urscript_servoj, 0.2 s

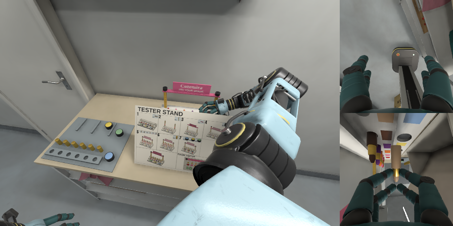R joints 30 95 -99 58 32 81 -49, 307 -590 142, 72 57 -39, -62 79 2, 9, tips 19 -13 131, 19 12 130, -19 9 129, -19 -8 129. L joints 49 47 -67 119 -118 96 -24, 383 149 119, 0 0 -100, 0 -100 0, 112, tips 19 66 131, 19 -66 131, -19 -66 131, -19 66 131. Torso joints 812. Base. Head -50 45. Camera 104 -65 665, 45 -55 -70, -77 -64 0
servoj([0.5290, 1.6547, -1.7346, 1.0163, 0.5572, 1.4141, -0.8496]) # right
rq_move(234) # right
set_thumb([0.019, -0.013, 0.131]) # right
set_index([0.019, 0.012, 0.130]) # right
set_middle([-0.019, 0.009, 0.129]) # right
set_ring([-0.019, -0.008, 0.129]) # right
servoj([0.8555, 0.8138, -1.1643, 2.0852, -2.0514, 1.6702, -0.4241]) # left
rq_move(0) # left
set_thumb([0.019, 0.066, 0.131]) # left
set_index([0.019, -0.066, 0.131]) # left
set_middle([-0.019, -0.066, 0.131]) # left
set_ring([-0.019, 0.066, 0.131]) # left
set_torso([0.812])
set_base([0.000, 0.000, 0.0000])
set_head([-0.8796, 0.7778])

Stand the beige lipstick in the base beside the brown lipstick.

servoj([0.4736, 1.6226, -1.8516, 1.0084, 0.8874, 1.5198, -0.9532]) # right
rq_move(255) # right
set_thumb([0.019, -0.010, 0.129]) # right
set_index([0.019, 0.007, 0.128]) # right
set_middle([-0.019, 0.008, 0.129]) # right
set_base([0.000, 0.000, 0.0001])
